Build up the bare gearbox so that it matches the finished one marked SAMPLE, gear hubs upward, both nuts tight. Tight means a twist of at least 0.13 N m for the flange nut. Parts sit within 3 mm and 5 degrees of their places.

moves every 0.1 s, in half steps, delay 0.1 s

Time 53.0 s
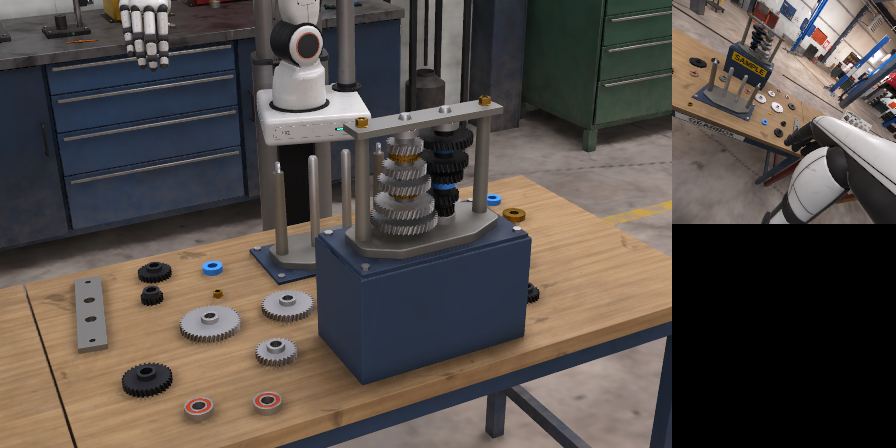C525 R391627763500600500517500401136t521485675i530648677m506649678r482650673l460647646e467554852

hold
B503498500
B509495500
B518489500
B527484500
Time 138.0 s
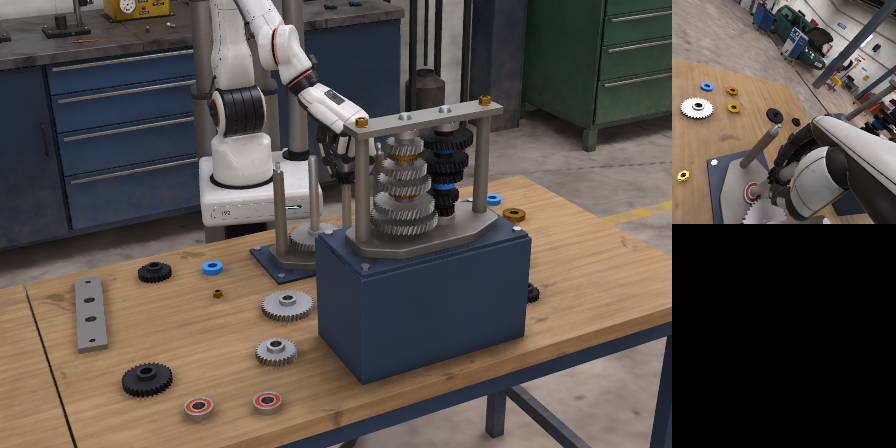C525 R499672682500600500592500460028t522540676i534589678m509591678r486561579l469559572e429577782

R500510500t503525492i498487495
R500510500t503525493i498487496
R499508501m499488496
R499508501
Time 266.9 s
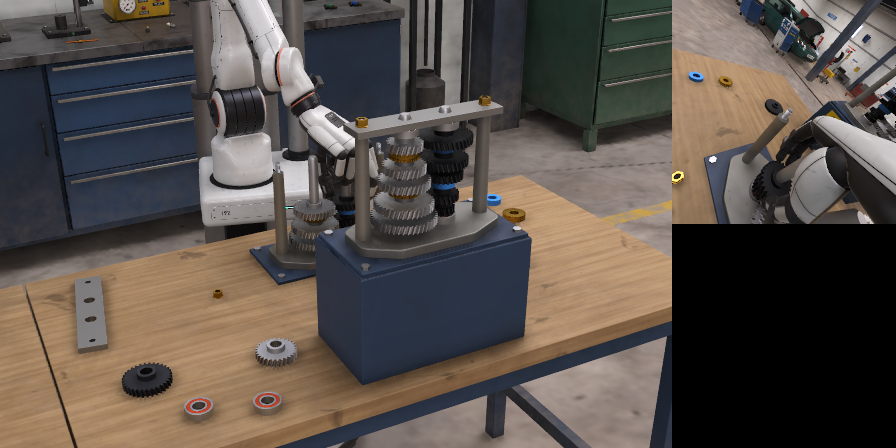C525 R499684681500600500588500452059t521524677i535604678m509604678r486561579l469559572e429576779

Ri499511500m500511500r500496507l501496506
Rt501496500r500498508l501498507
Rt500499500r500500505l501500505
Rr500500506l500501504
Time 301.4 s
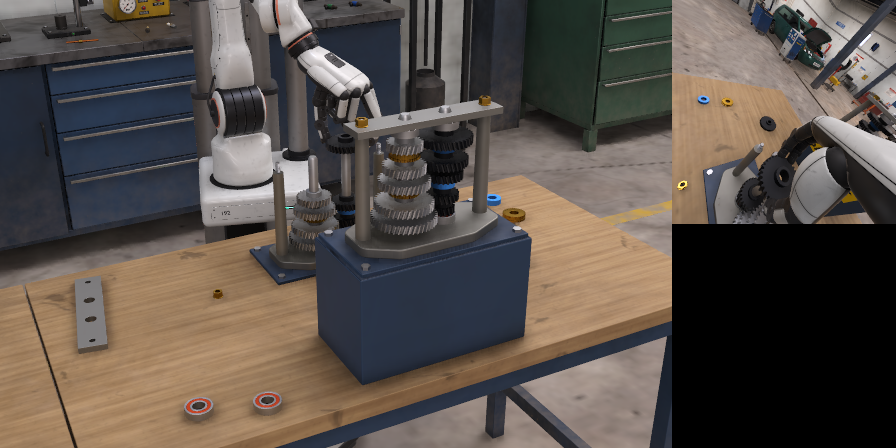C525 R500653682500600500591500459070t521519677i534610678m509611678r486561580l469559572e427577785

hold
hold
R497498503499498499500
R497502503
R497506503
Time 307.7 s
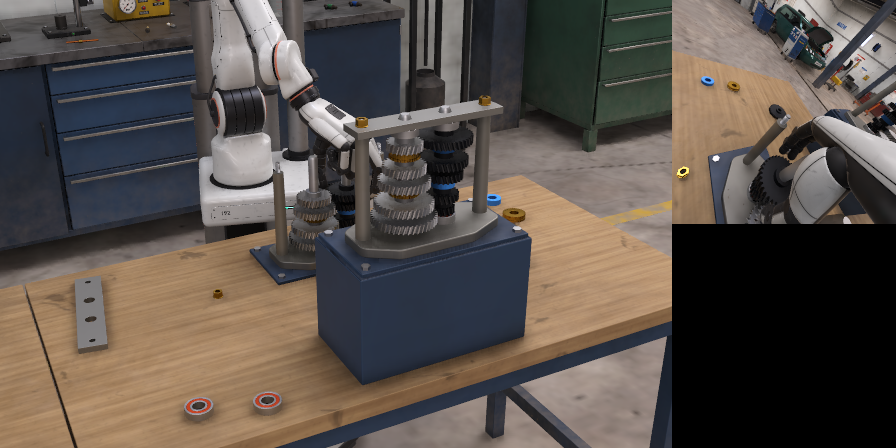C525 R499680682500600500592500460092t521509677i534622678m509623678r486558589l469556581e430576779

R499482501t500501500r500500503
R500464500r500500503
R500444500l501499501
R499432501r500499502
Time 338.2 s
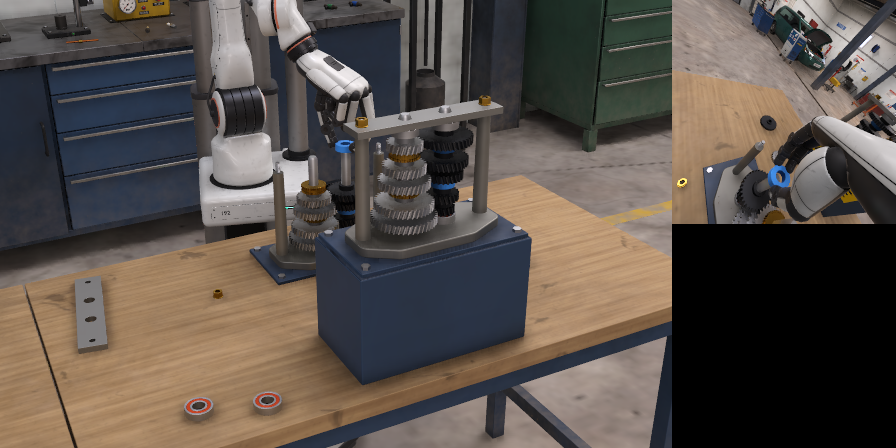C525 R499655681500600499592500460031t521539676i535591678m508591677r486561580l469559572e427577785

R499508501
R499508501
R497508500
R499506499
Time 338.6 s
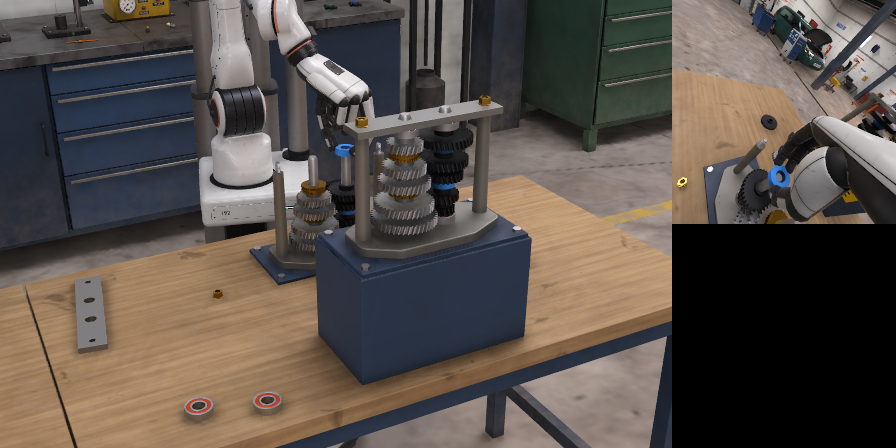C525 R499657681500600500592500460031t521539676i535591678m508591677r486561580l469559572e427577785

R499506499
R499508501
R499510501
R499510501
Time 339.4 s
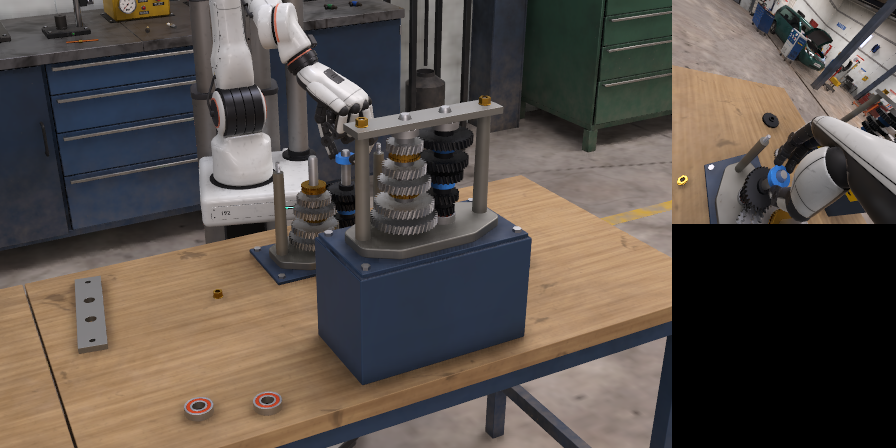C525 R499661681500600499592500460031t521539676i535591678m508591677r486561580l469559572e427577784

R499510501
R499510501
R497510500
R497510500t502527492i496485495m500487495
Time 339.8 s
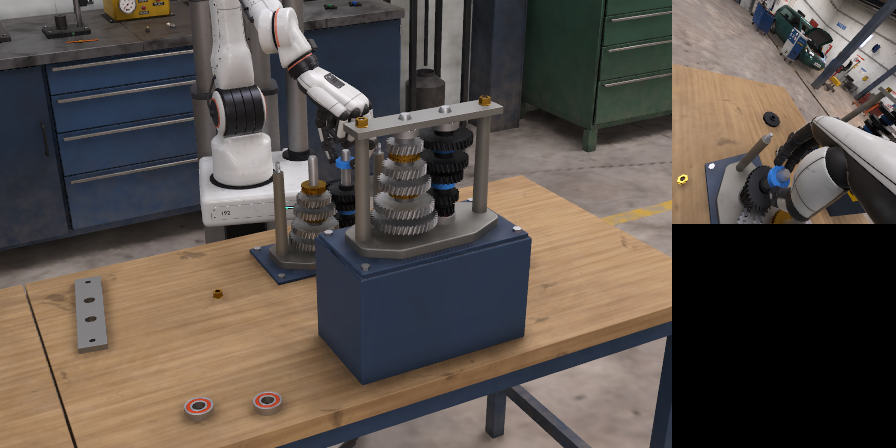C525 R499664681500600499592500460031t520539676i535591678m509591678r486561580l469559572e428577784

R499510501
R499510501m500488495
R497508500t503527492
R497508500
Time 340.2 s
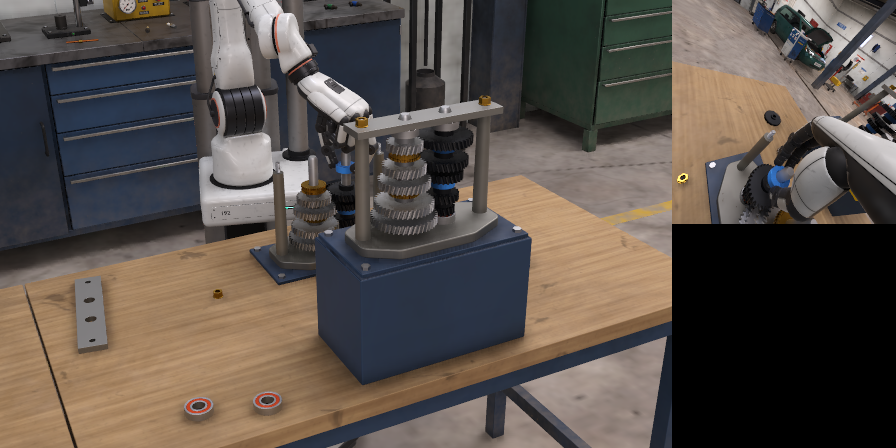C525 R499667682500600499592500460031t520539676i534591678m509591678r486561580l469559572e428577783

R497510500
R497510500
R497510500
R497510500
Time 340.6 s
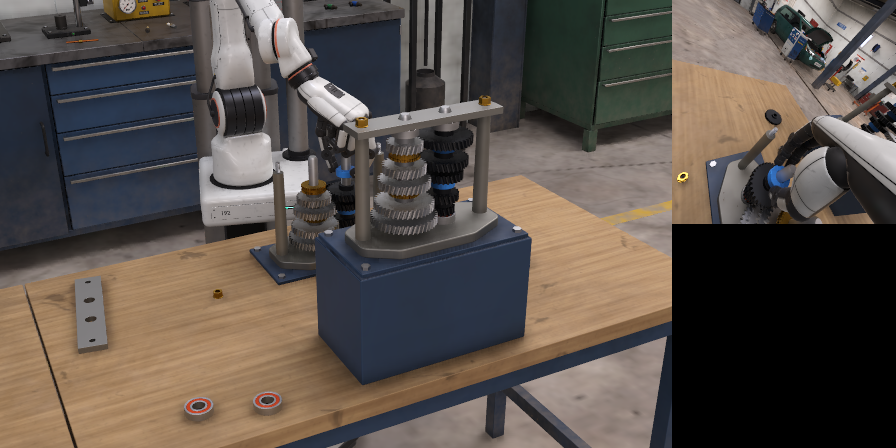C525 R499669681500600500592500460031t520539676i534591678m509591678r486561580l469559572e428577783

R497510500t503528492i497484495m500487495
R497510500
R497510500
R497510500
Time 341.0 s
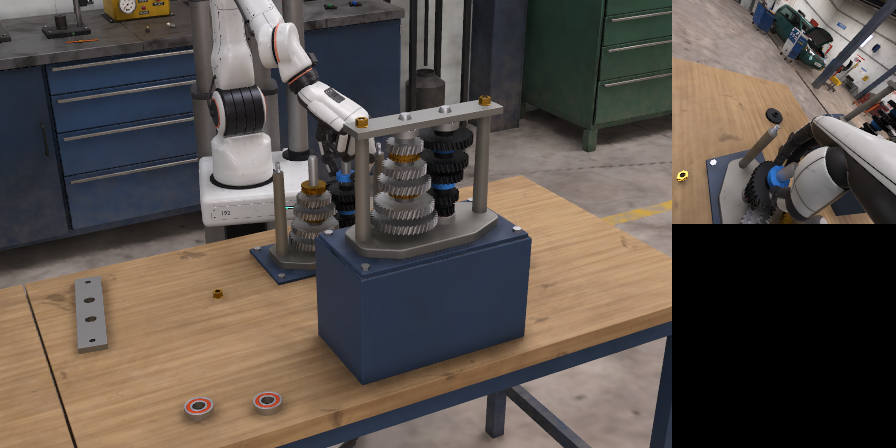C525 R499671681500600499592500460031t521539676i534591678m509591678r486561580l469559572e428577782

R497510500
R497506500
hold
hold
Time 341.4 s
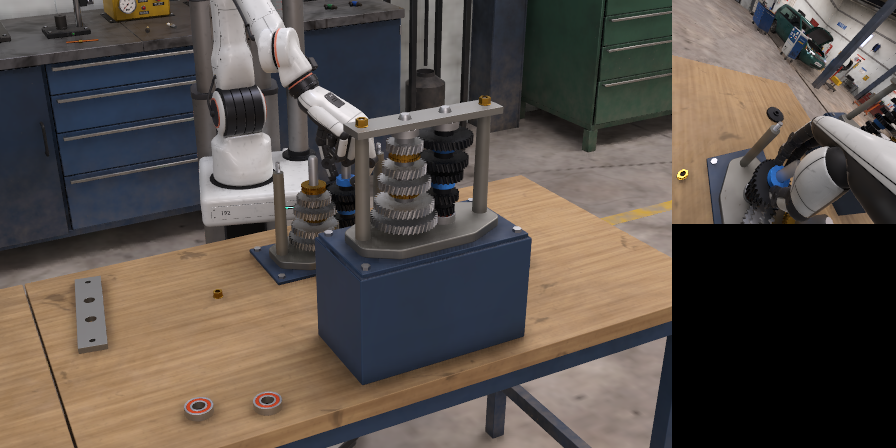C525 R499674681500600499592500460031t521539676i534591678m509591678r486561580l469559572e429577781

R497498500501500501500t501517496i498490497m500492497
Rt500503500i500498500m500499500
Rt500499500i500501500m500501500
Rt500499500i500501500m500501500
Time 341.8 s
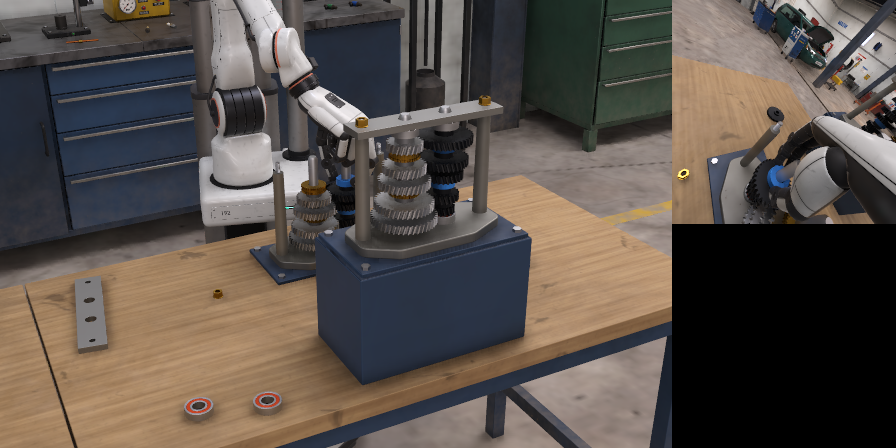C525 R499674681500600500592500460033t521538677i535592678m509593678r486561580l469559572e429577781

Rt500498499i499502499m500501499
R499500501t500498500i499502500m500502500
Rt500494500i499507500m500508500r500499502l500498503
Rt500493500i499511500m500511500r500499505l500499505
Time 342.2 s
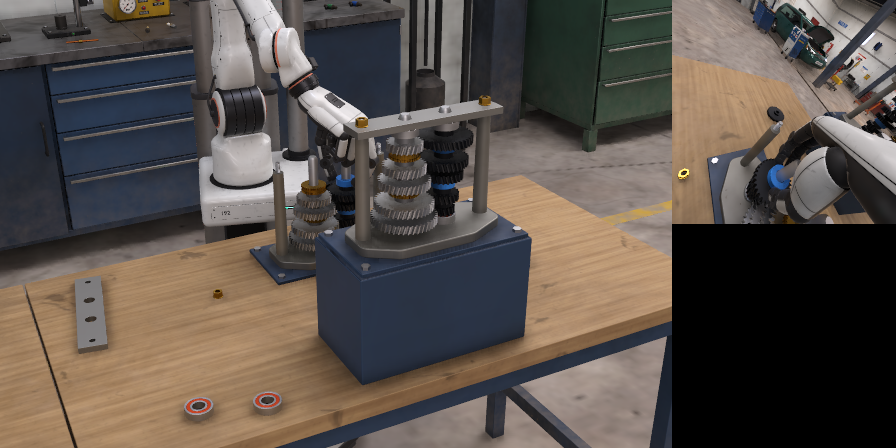C525 R499674681499600500592501460039t521535676i534596678m509595678r486561580l469559573e429577781

Ri500507500m500507500r500498505l501496506
Rt501498500r500498509l501498507
Rl501499506
Rr500499506
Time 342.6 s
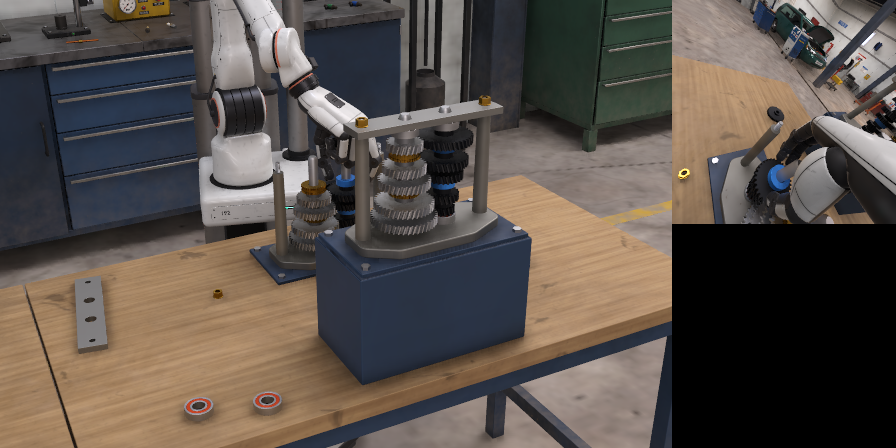C525 R499674682499600500592501460054t521529676i534604678m509604678r486558589l469555581e429577781

R497494500r500500503l501500502
R500482500r500500502l500500502
R500468500l500500501
R500456500
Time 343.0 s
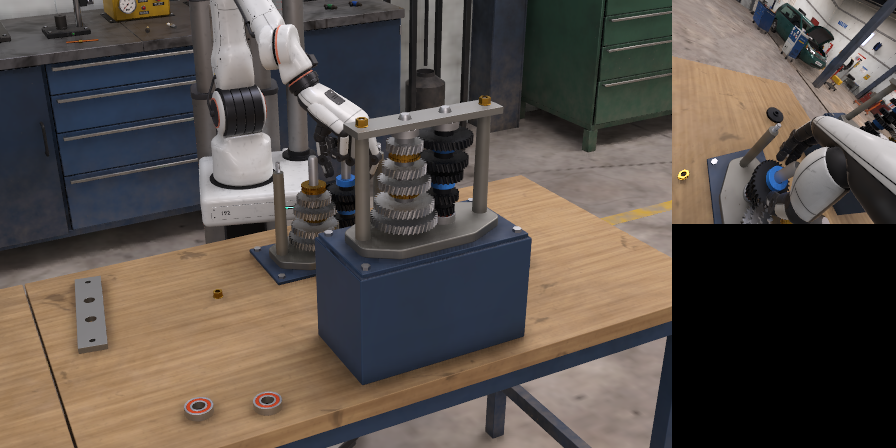C525 R499671681499600500592500460054t521529677i534604678m509604678r486557593l470555584e429577781

R499446499
R500436500
R500430500
R500434500
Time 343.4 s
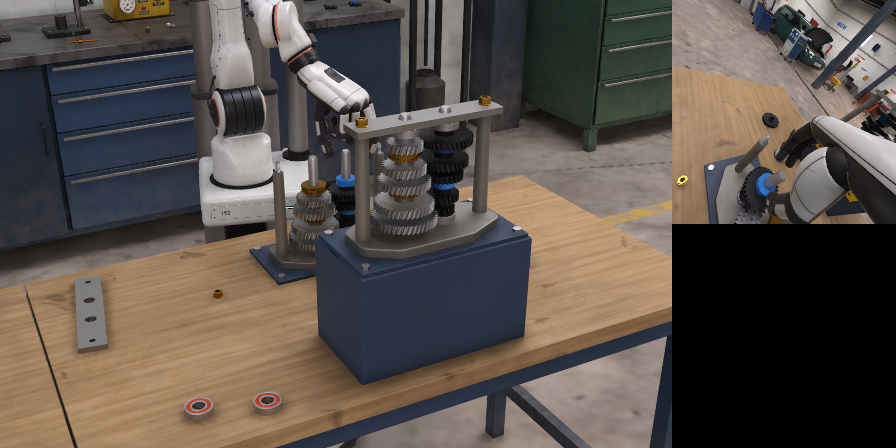C525 R499659681500600500592500460054t521529677i534604678m509604678r486557593l470555584e427577784

R499446499
R497472500
hold
hold
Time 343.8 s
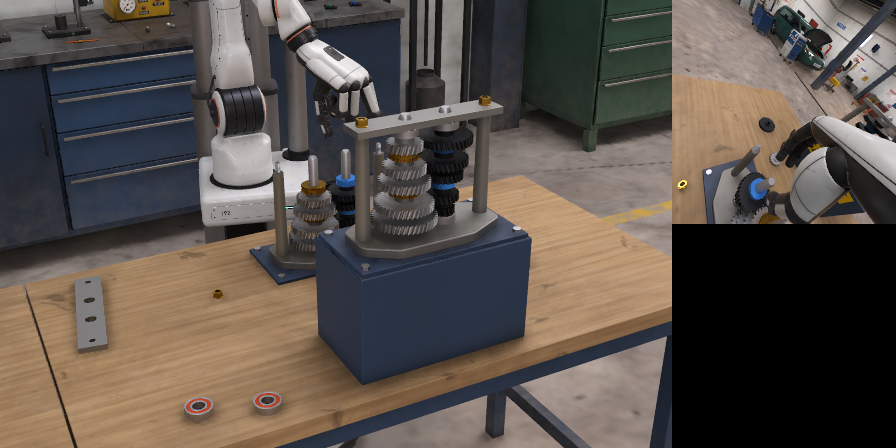C525 R499650681500600500592500460054t521529677i534604678m509604678r486557593l470555584e427577785

hold
hold
R519494482t500495500i500504500m500504500
R540490464500498500500t500490500i500510500m500510500
R556490451t500489500i500511500m500511500
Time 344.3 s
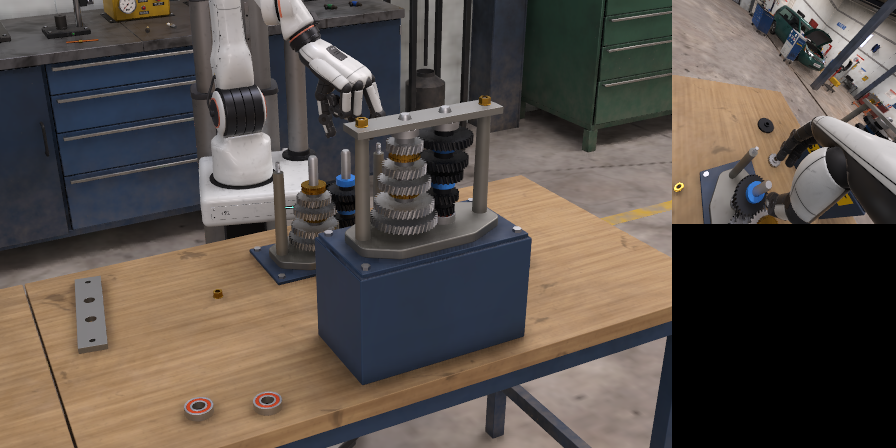C525 R502649679499600500592501460059t521526677i534606678m509607678r486557593l470555584e428577783

R563490444500498497500
R567492439500496497500
R568496438499496499500
R568498438497496497500
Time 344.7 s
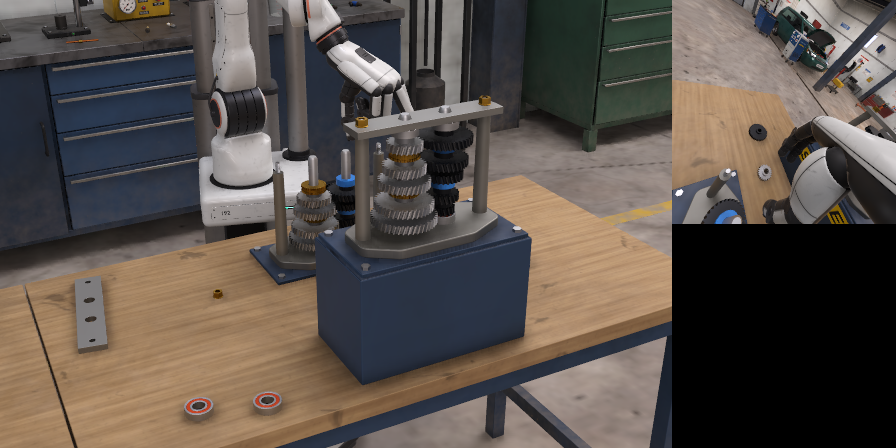C525 R516647666499600501593502463077t521517677i534616678m509616678r486557593l470555584e435576767

R567500439498496496500
R564510442498496496500
R559526445498496496500
R544552459498496496500
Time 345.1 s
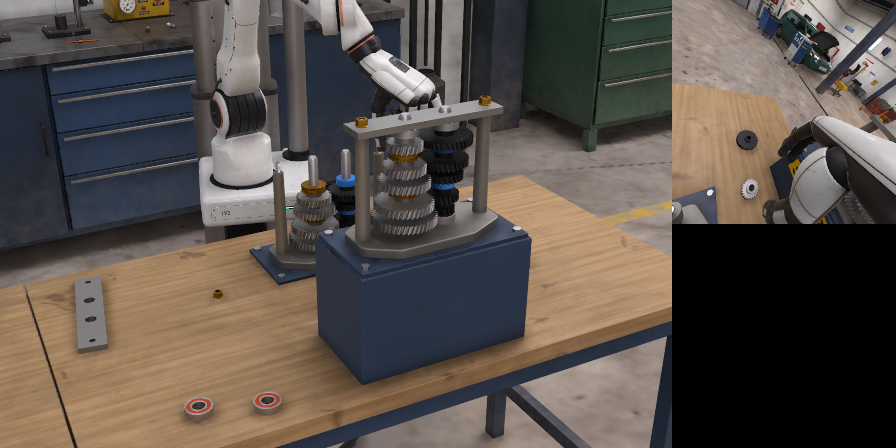C525 R531649653499600501594501466077t521517677i534616678m509616678r486557593l470555584e445578750

R531574474497496497500
R515588489497496497500
R503592497497496497500
R497594500
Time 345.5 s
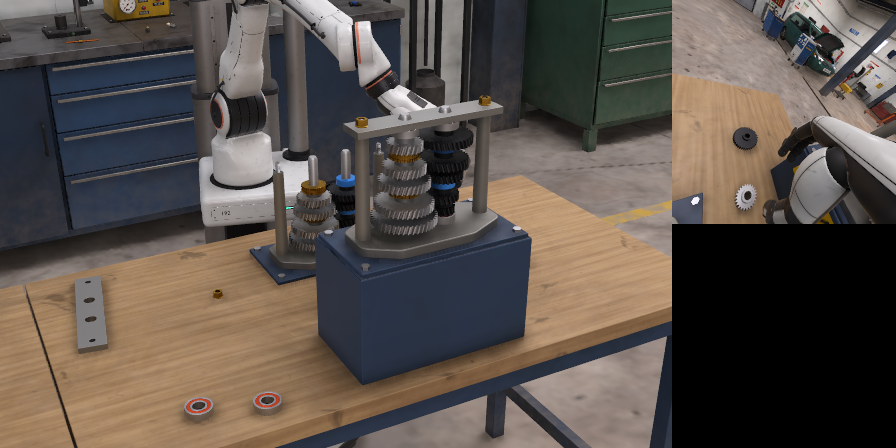C525 R537666648499600501595501469077t521517677i534616678m509616678r486557593l470555584e451582740

R496594502498498496500
R495592503
R495588503499500499500
R497584503
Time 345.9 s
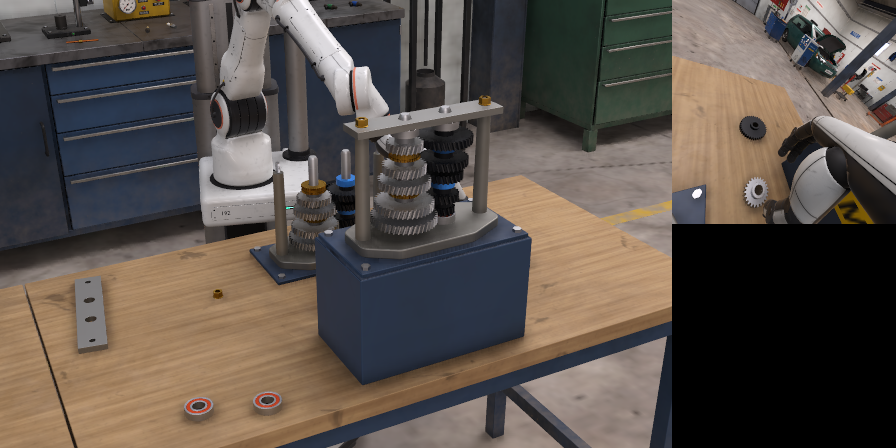C525 R537686647500600501596500471077t521517677i534616678m509616678r486557593l470555584e454584736

R497578503
R497566503
R496552502
R496538502
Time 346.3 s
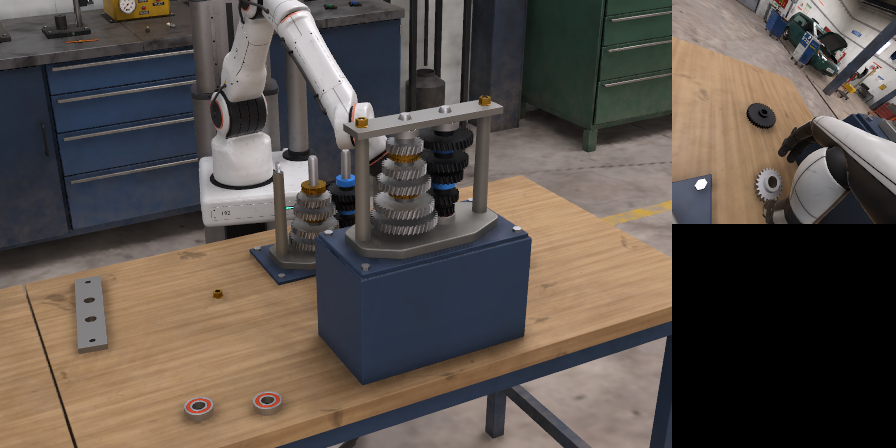C525 R537703648500600501596500471077t521517677i534616678m509616678r486557593l470555584e457588730

R496528502
R497514503
hold
hold
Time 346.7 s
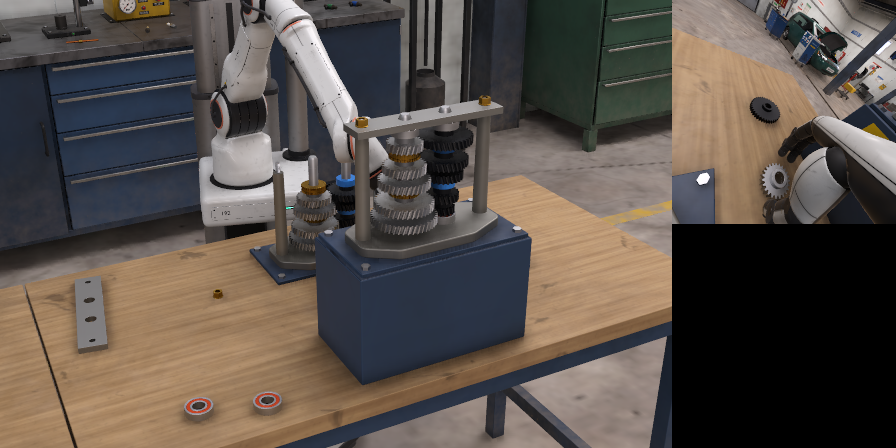C525 R537708648500600501596500470077t521517677i534616678m509616678r486557593l470555584e458589728

hold
hold
hold
R499496501
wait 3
R497500503
R496506502
R496510502
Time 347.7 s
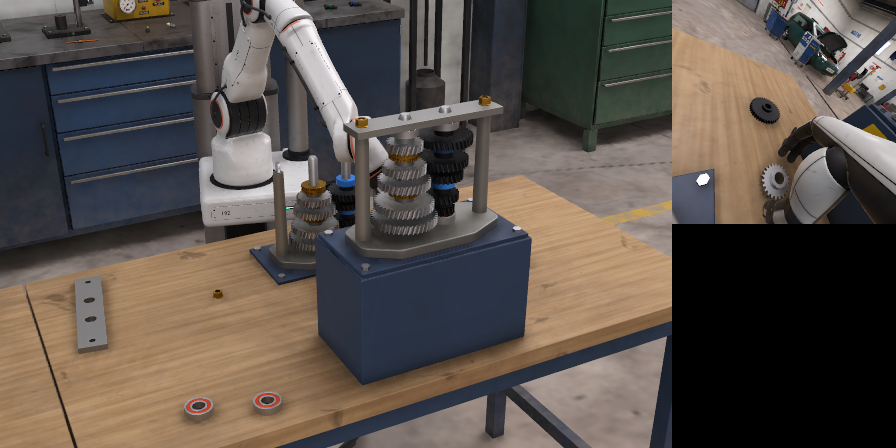C525 R537708648500600500596500470077t521517677i534616678m509616678r486557593l470555584e458589728

R496510502
R496508502
R497506500
R499504501
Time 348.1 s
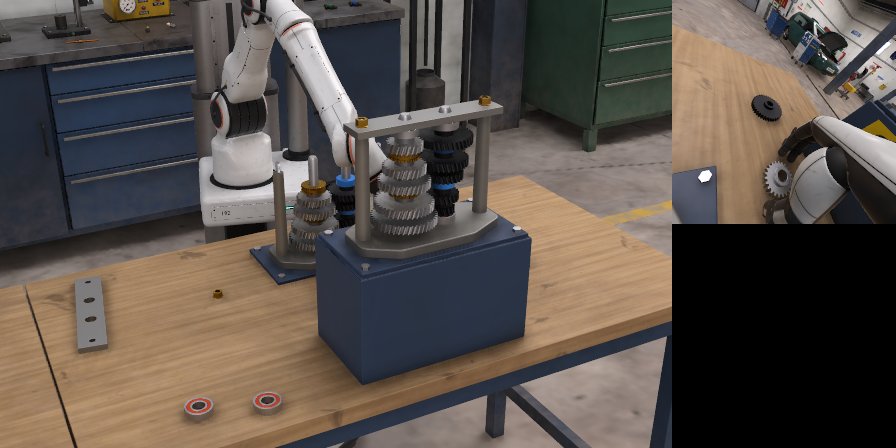C525 R537711648500600501596500470077t521517677i534616678m509616678r486557593l470555584e459590727

R499502501
R499502501
hold
R497500503
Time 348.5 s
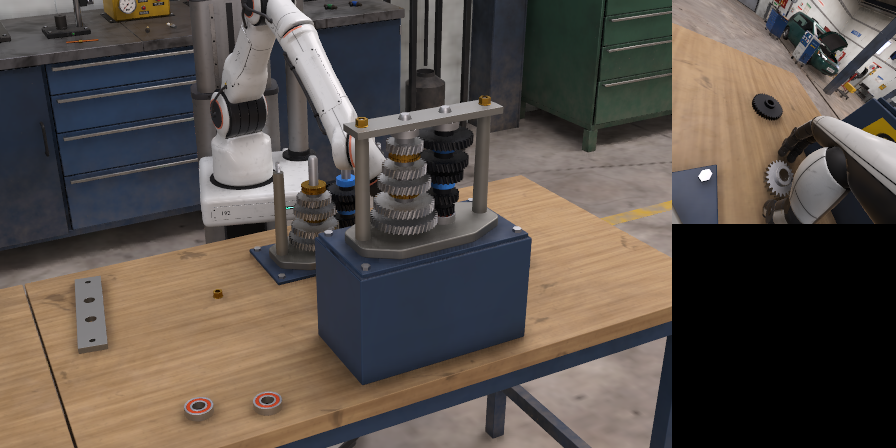C525 R537712648500600500596500470077t521517677i534616678m509616678r486557593l470555584e459590727

R496502502
Rm499500500
hold
hold
hold
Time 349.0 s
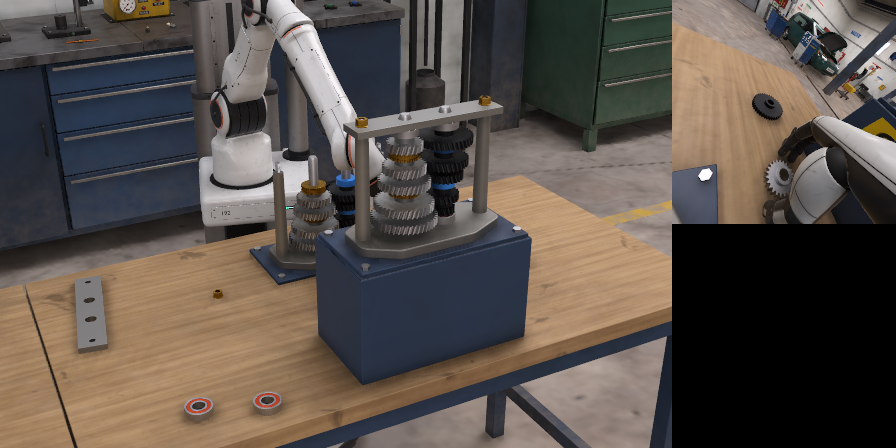C525 R537712648501600500596499471077t522517676i533616678m509616678r486557593l470555584e459590727

hold
Ri499500500
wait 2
R499500501t500506500i500494500m500495500
Rt500511500i500489500m500489500
Rt500512500i500488500m500488500
Rt500511500i500488500m500488500
Rt500510500i500489500m500490500
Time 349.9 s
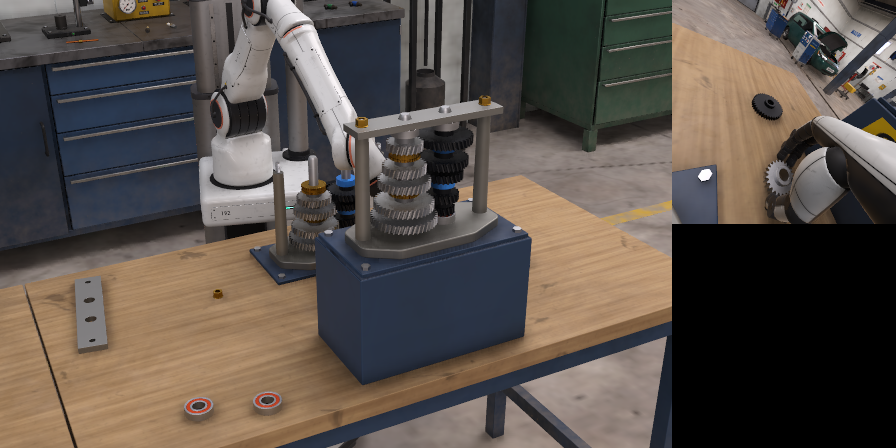C525 R537712648500600500596500470056t521527677i533604678m508604678r486557593l470555584e459590727

Rt500509500i500494500m501500500
Rt500505499i500497499m500498499
Rt501519496i499491498m500491497r500500497l501501497
Rt503532491i498484496m499483495r500500496l501501496
Rt503536489i498482495m499482494r500500496
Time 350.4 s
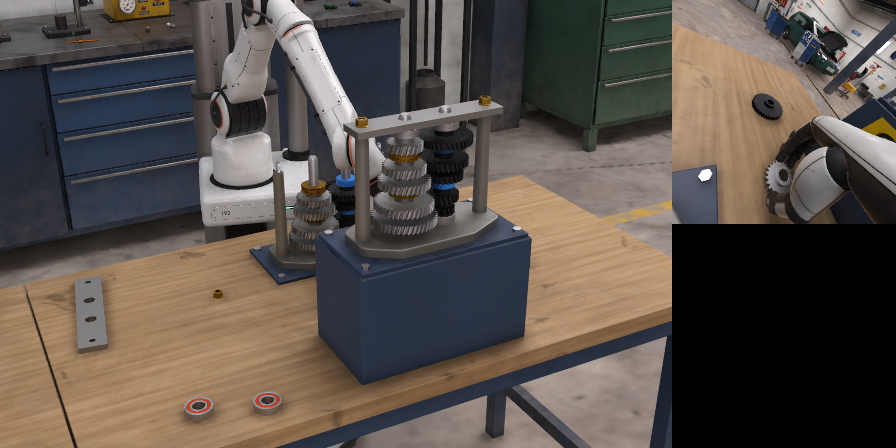C525 R537712648500600501595500470048t521530677i534599678m509601678r486557593l470556584e459590727

Rt503537489i498480495m499480494r500500496l501501496
R499496501r500500496
Rt503536490r500501496l500501497
R497492503t503534490i498482495m500482494r500501496l500500497
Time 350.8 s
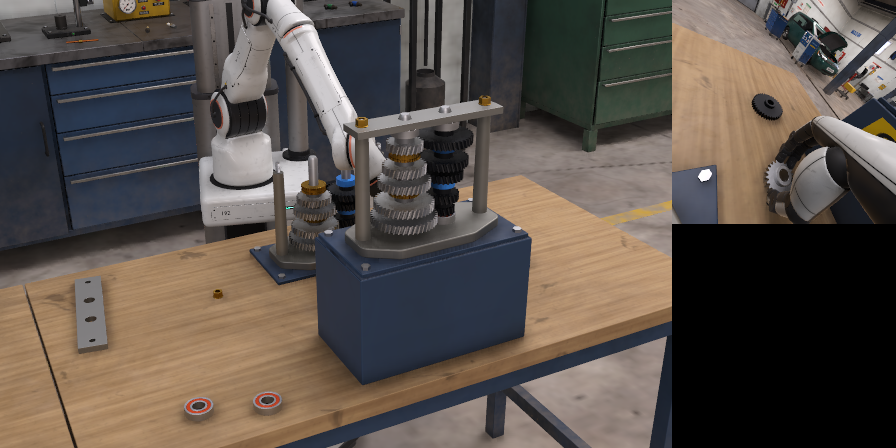C525 R537712648500600500596500470046t522532676i534598678m508600678r486557587l471557578e459590727

R496486502t502532491i498484496m500484494r500501496l500501497
R497476500t502530492i498485496m500485495r500501496l500501497
R499466499t502528493i498486496l500501497
R500452500t502527494i498486497m500486496r499502498l500501498
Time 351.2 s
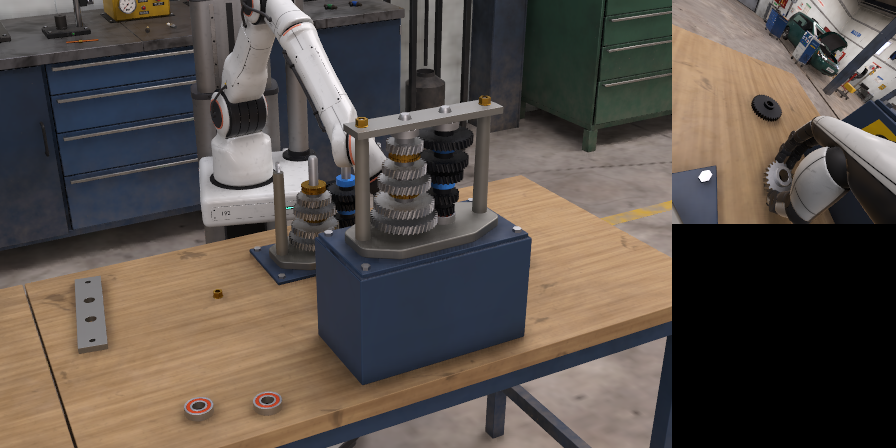C525 R537710648500600500596500470046t522531677i534598678m509599678r486559582l470558574e459590728

R499438501t502526494i498487497r499502498
R499422501
R497412503t502525494i498488497m499487496r500501499
R499404501
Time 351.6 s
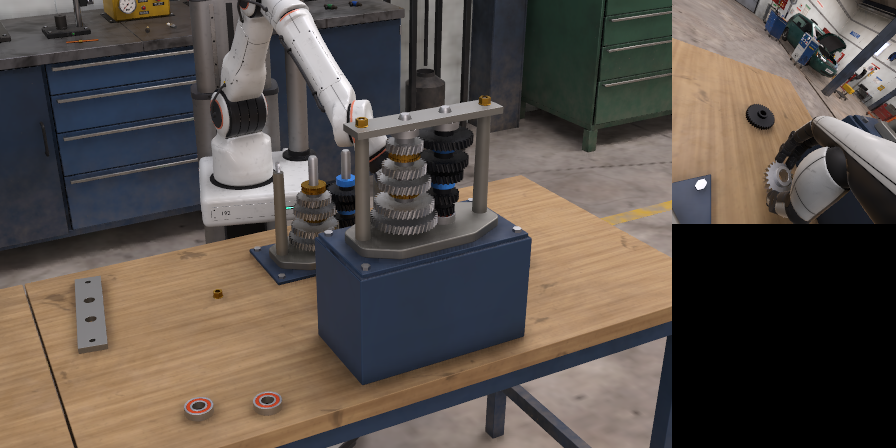C525 R537698648501600500596499470046t522531677i534598678m509599678r486560580l469559572e456586732

R499402501t502524494
R499402501t502525494
R499404501i498487497
R497404503500502500500t502527494m500486495
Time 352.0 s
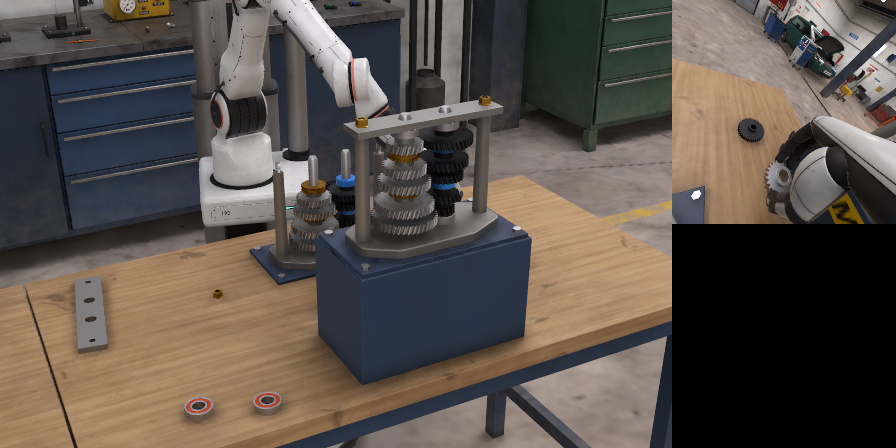C525 R537677648501600500595499470046t522531677i534598678m508599678r486561580l469559572e452583738

R495404503
R485406508500504500500
R470412513
R450430523500504500500
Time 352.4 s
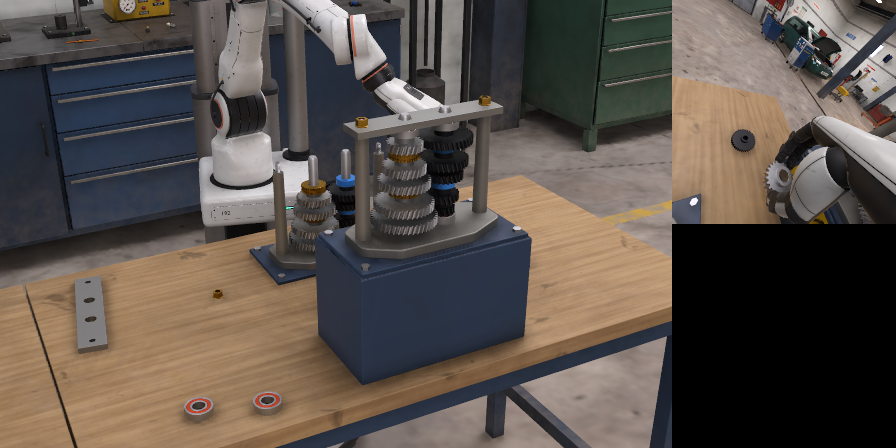C525 R536657648501600500595499468046t522531677i534598678m509599678r486561580l469559572e449581743

R431454533501504501500
R420476539501504501500
R415490542501504501500
R412498542501506501500
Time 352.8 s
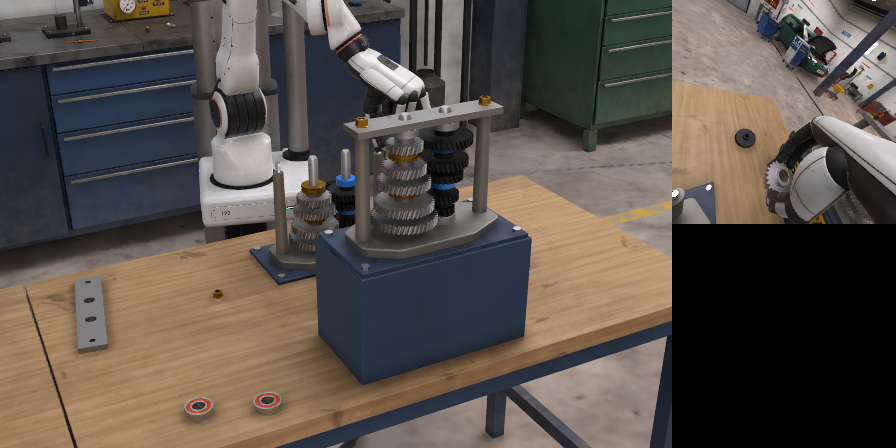C525 R523647655501600499594499465046t522531677i534598678m509599678r486561580l469559572e442577754

R412500542
R412498542500504503500
R413498541
R416498541503502503500
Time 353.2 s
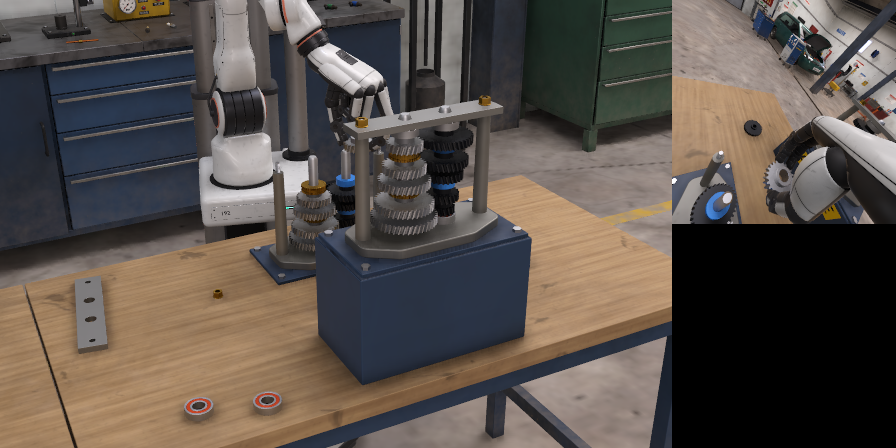C525 R504647664502600499592498462046t522531677i534598678m509599678r486561580l469559572e434576769

R420502536503502503500
R434510530503502503500
R446518525
R463522518
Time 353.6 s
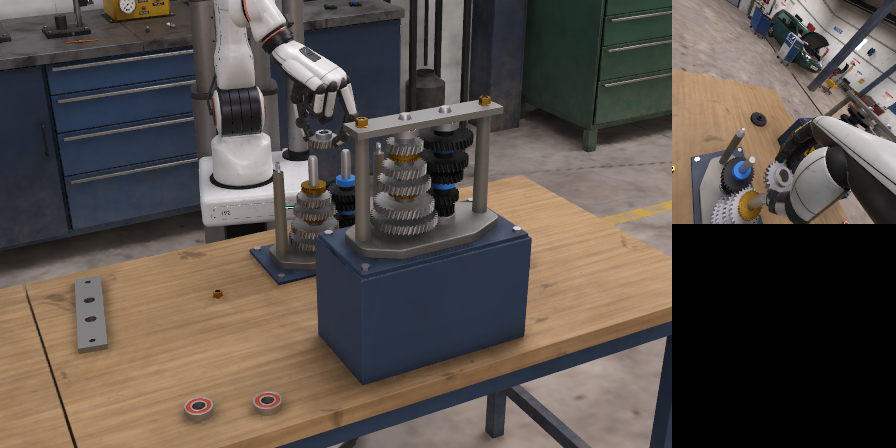C525 R487648671502600499592498460046t522531677i534598678m509599678r486561580l469559572e431577782

R479524508
R492518503
hold
R499500501
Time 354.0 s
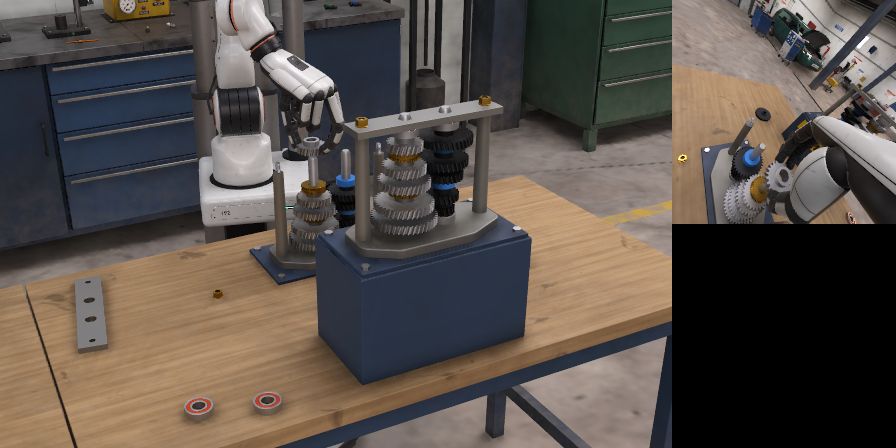C525 R482653674501600500592499460046t522531677i534598678m509599678r486561580l469559572e431577784

hold
hold
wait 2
R499498499
hold
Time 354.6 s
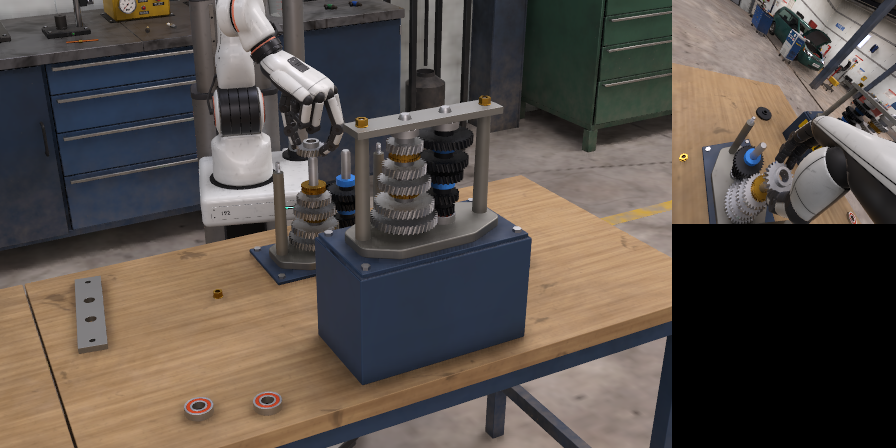C525 R482653674500600500592499460046t522531677i534598678m509599678r486561580l469559572e431577784

R499498499
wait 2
R500498500
R501502499
R503504500
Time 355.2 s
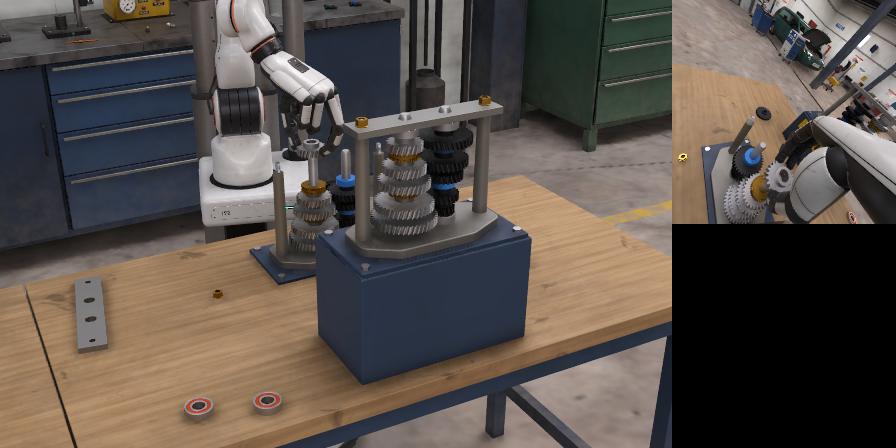C525 R482653674500600500592499460046t522531677i534598678m509599678r486561580l469559572e431577784

R501506501500502500500
R500506500
R499508501
R499508501
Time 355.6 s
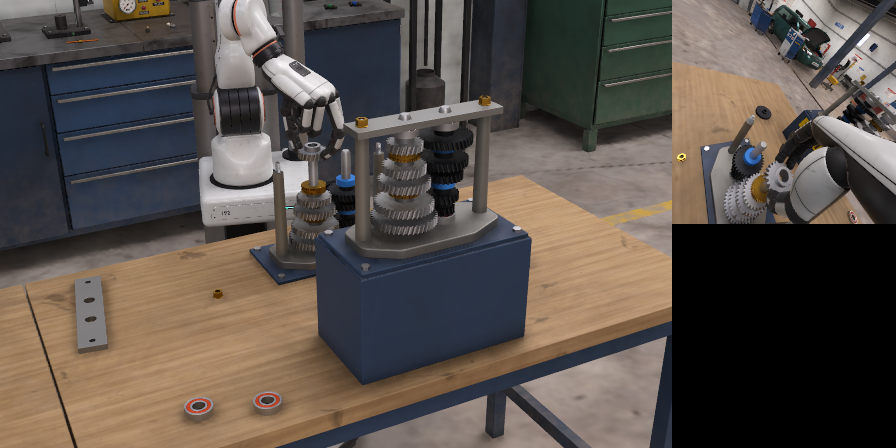C525 R483655673500600500591500459046t522531677i534598678m509599678r486561580l469559572e431577783

R499508501
R499506501
R499508501
R499508501
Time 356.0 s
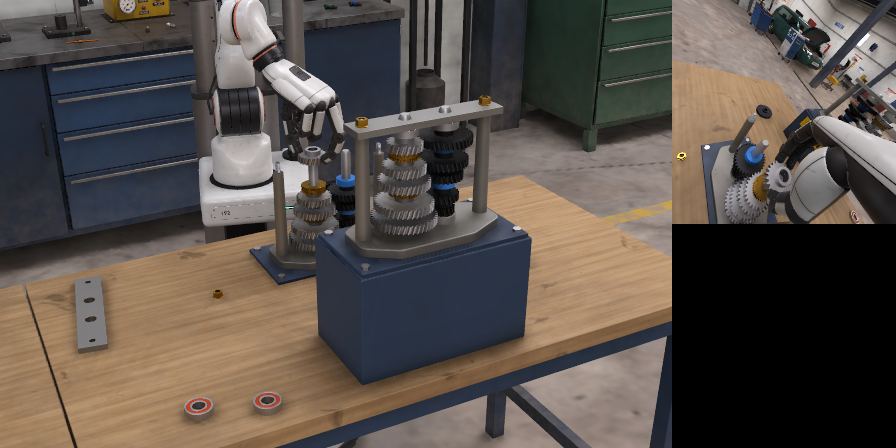C525 R483657674500600500591500459046t522531677i534598678m509599678r486561580l469559572e431577783

R499508501
R499506501
R500506500
R500506500
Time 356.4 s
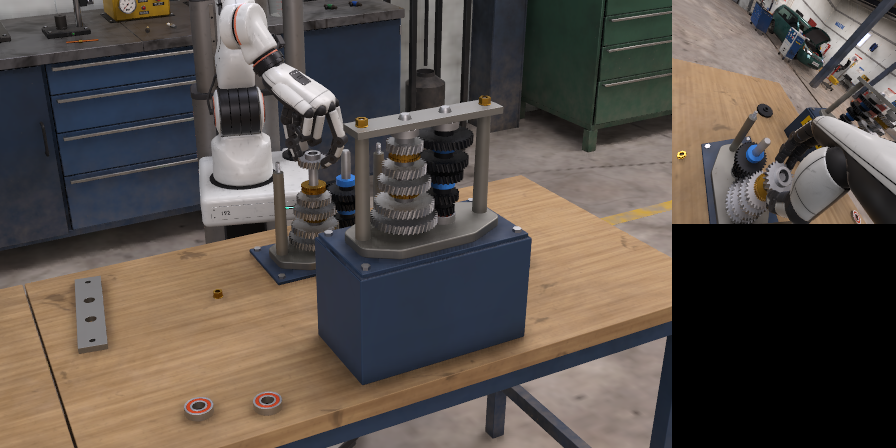C525 R483659674500600500591500459046t522531677i534598678m509599678r486561580l469559572e431577783

R499508501
R499508501
R499508501
R499510501
